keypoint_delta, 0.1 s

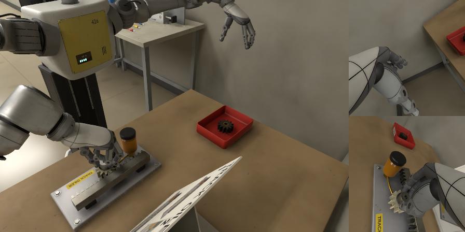R -184 468 407, 1 100 0, 98 -1 22, 18, tips 16 33 134, 25 68 135, 6 66 135, -11 47 60. L 253 331 944, 0 100 0, -80 0 60, 104, tips 9 10 133, 25 -112 135, 7 -113 135, -11 -113 131. Base. Camera 542, 1 61 79, 100 -1 0

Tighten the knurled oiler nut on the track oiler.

R501499501515500504485501497t501531488i498486495m500488495r500499500 L500500501500500499500500499 B500500500
